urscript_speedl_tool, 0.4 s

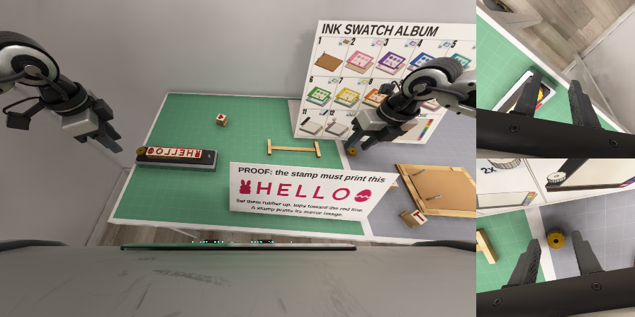R 353 384 276, 0 100 0, 100 0 -1, 41. L -327 339 256, 0 100 0, -44 0 90, 36. Base. Head 0 59. Camera 420, 0 86 52, 100 0 0

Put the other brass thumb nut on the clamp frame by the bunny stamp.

speedl(in_tool([-0.002, -0.001, 0.026, -0.02, 0.00, 0.00]), a=5) # right
rq_move(166) # right
speedl(in_tool([0.000, 0.000, 0.000, 0.00, 0.00, 0.00]), a=5) # left
rq_move(171) # left
set_base([0.000, 0.000, 0.000])
set_head([0.00, 0.00])
